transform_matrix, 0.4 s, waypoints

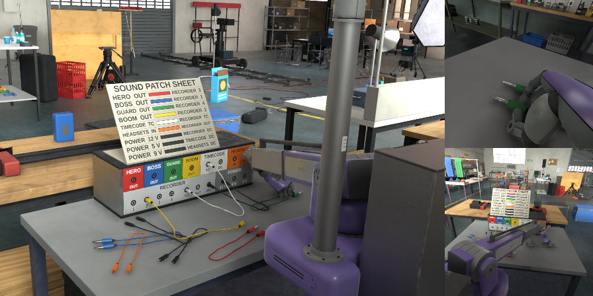R 723 -370 -3, 14 -46 -87, -96 -29 0, 0, tips 18 35 104, 19 60 104, 6 32 75, -8 29 68, -17 31 60. Base. Camera -752 900 751, 81 -52 -28, -53 -85 4
matrix: 0.254 -0.956 0.145 0.723 -0.837 -0.292 -0.463 -0.370 0.485 -0.004 -0.875 -0.003; gripper: 0.000; thumb: 0.018 0.035 0.104; index: 0.019 0.060 0.104; middle: 0.006 0.032 0.075; ring: -0.008 0.029 0.068; little: -0.017 0.031 0.060
base: 0.000 0.000 0.000

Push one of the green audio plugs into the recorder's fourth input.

matrix: 0.254 -0.956 0.144 0.722 -0.837 -0.292 -0.462 -0.370 0.484 -0.004 -0.875 0.005; thumb: 0.018 0.042 0.100; index: 0.021 0.050 0.098; middle: 0.006 0.033 0.074; ring: -0.009 0.029 0.065; little: -0.017 0.031 0.059
